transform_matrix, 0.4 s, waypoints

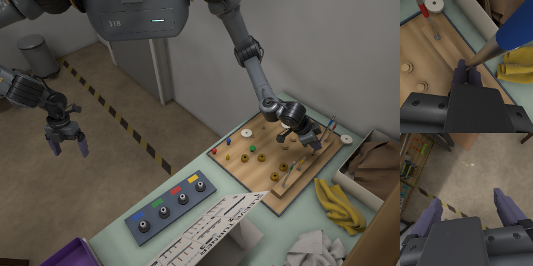R 303 -301 893, 25 -4 -97, -18 -98 0, 94. L 340 608 848, 11 62 -78, 98 -18 0, 7. Base. Camera 874 127 1632, -63 4 -77, 9 100 -2
right matrix: 0.952 -0.175 0.250 0.303 -0.169 -0.985 -0.045 -0.301 0.254 0.000 -0.967 0.893; gripper: 0.094
left matrix: 0.133 0.984 0.114 0.340 0.764 -0.175 0.621 0.608 0.631 0.004 -0.776 0.848; gripper: 0.007
base: 0.000 0.000 0.000

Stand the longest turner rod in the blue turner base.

left matrix: 0.172 0.974 0.148 0.341 0.757 -0.226 0.613 0.602 0.631 0.007 -0.776 0.910; gripper: 0.000
base: 0.000 0.000 0.001
